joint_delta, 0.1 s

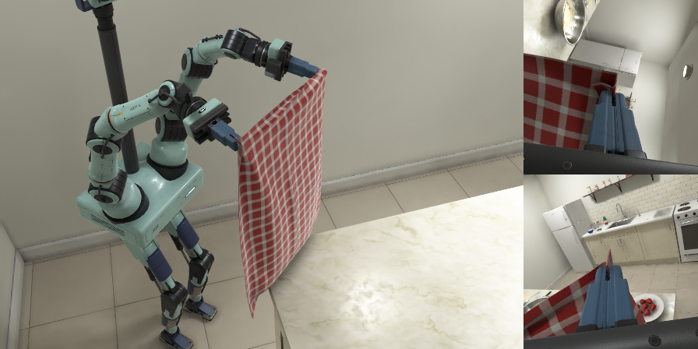R joints -21 15 4 47 -72 44 -131, 555 -267 1503, 95 -31 -5, -32 -93 -17, 2. L joints -37 21 2 47 -68 53 -50, 554 111 1467, 97 13 -20, 20 3 98, 2. Torso joints 328. Camera 1092 -1016 2235, -40 63 -67, 86 50 -4

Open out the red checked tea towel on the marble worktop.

R486480511494519553463498 L480477503513501542494498
